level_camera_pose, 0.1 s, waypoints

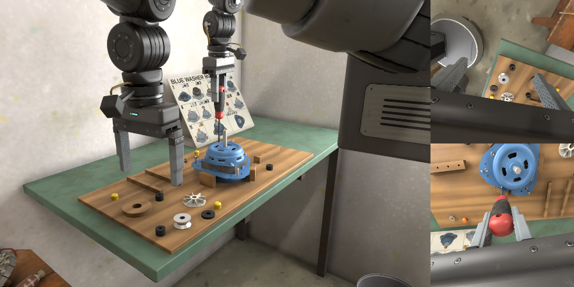R 9 181 981, -2 100 2, -53 1 -85, 31. L -117 225 522, 0 100 0, -84 0 54, 110. Base. Camera 430, 0 32 95, 100 1 0
R502545495498600502447501415031 L471556381500600500416500554110 B500500500

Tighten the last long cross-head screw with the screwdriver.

R502544495498600501477501403000 L471556381500600501416500554110
